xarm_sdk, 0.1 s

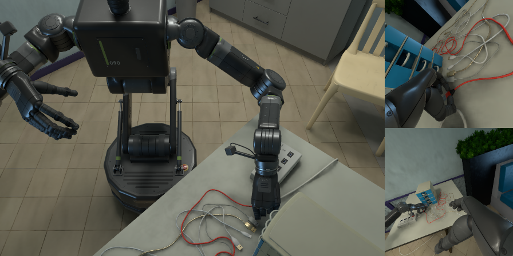R 460 -54 338, -20 75 -63, 97 25 -1, 96, tips 15 -12 123, 21 106 124, 4 106 125, -13 107 122, -28 104 102. L 561 432 12, 4 18 -98, -97 23 0, 6, tips 17 -29 107, 18 -56 109, 6 -44 65, -10 -42 57, -22 -42 52. Camera 942 224 826, -65 1 -76, 1 100 0
right.set_servo_cartesian([460.3, -54.5, 338.3, -179.0, -51.2, 103.5])
right.set_gripper_position(850)
right.move_thumb(14.9, -11.9, 123.1)
right.move_index(21.1, 105.6, 124.2)
right.move_middle(3.9, 106.2, 125.3)
right.move_ring(-12.6, 106.7, 121.6)
right.move_little(-28.1, 104.3, 102.2)
left.set_servo_cartesian([561.1, 431.8, 11.7, -180.0, 10.9, -103.0])
left.set_gripper_position(53)
left.move_thumb(17.5, -29.2, 106.9)
left.move_index(18.5, -55.9, 108.5)
left.move_middle(6.3, -44.5, 64.6)
left.move_ring(-10.3, -42.4, 57.2)
left.move_little(-21.9, -41.5, 51.7)

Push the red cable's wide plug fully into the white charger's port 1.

right.set_servo_cartesian([460.4, -54.6, 338.0, -179.1, -51.2, 103.5])
left.set_servo_cartesian([560.9, 432.3, 25.8, -180.0, 10.9, -103.0])
left.set_gripper_position(0)
left.move_thumb(17.9, -31.4, 105.0)
left.move_index(19.6, -50.6, 105.7)
left.move_middle(6.3, -43.9, 65.0)
left.move_ring(-10.0, -41.8, 57.4)
left.move_little(-21.4, -41.0, 51.9)
